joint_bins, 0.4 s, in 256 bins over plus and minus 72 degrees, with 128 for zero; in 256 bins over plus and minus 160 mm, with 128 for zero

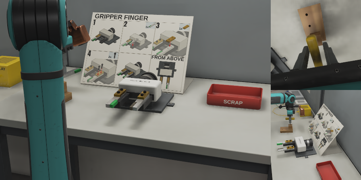R joints -23 2 97 0 81 36, 630 237 115, 0 0 -100, 23 97 0, 36. Base. Camera -666 -395 536, 91 25 -34, 26 -97 -2

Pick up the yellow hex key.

128 128 129 128 127 128 54 128 128 128
